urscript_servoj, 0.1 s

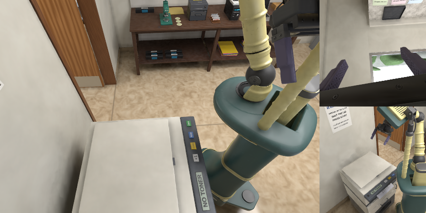R joints 3 31 131 96 -10 55 -23, -52 377 1659, -59 50 -63, -58 -81 -9, 110. Torso joints 935. Camera -5 738 1867, 42 -47 -78, -75 -66 -1
servoj([0.0507, 0.5413, 2.2799, 1.6732, -0.1821, 0.9597, -0.4087])
rq_move(0)
set_torso([0.935])

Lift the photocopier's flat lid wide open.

sync()
